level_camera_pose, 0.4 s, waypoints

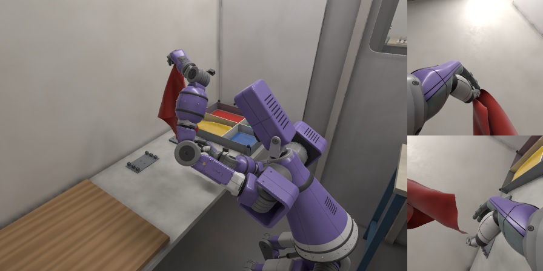R -77 744 1116, -98 -17 -1, -1 0 100, 49, tips 15 15 124, 21 79 126, 4 79 125, -12 79 122. L -129 310 1122, -40 47 79, 36 87 -34, 0, tips 17 -44 122, 21 -57 125, 4 -55 124, -12 -53 122. Base. Camera 1760, -1 52 85, 100 2 0
R481686529402483499499500600049t500500500i500500500m500500500r500500500 L468577531460547579536587466000t500500500i500500500m500500500r500500500 B500500500

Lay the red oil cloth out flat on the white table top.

R472683528403478504504500600042t500505500i500496500m500496500r500497500 L468577530t501489495i499509497m500502499
